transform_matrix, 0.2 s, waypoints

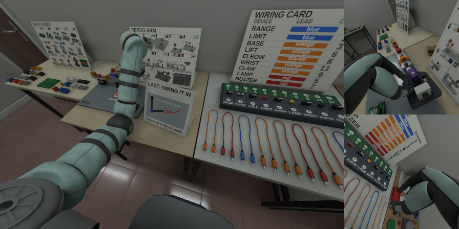R 482 -368 1087, -5 -29 -96, 95 -32 5, 12, tips 13 22 105, 13 57 106, 6 36 62. L 649 392 950, 42 5 -90, 7 -100 -3, 7, tips 13 -25 104, 13 -51 106, 6 -38 53. Base. Head 17 39. Camera 201 26 1261, 57 23 -79, 29 -96 -7
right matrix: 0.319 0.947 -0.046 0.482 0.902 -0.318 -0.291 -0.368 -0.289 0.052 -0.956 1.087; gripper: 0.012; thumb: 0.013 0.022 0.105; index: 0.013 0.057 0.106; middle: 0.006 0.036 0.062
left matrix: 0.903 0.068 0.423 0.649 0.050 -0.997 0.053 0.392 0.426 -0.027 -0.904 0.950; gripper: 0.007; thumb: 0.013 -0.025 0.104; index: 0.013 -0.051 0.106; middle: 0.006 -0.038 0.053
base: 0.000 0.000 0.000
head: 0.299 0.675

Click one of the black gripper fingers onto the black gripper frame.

right matrix: 0.319 0.947 -0.046 0.482 0.903 -0.318 -0.290 -0.369 -0.289 0.051 -0.956 1.087; index: 0.013 0.057 0.105
left matrix: 0.903 0.068 0.424 0.649 0.049 -0.997 0.054 0.391 0.427 -0.028 -0.904 0.952; gripper: 0.008; thumb: 0.013 -0.024 0.104; index: 0.013 -0.052 0.106
head: 0.298 0.675
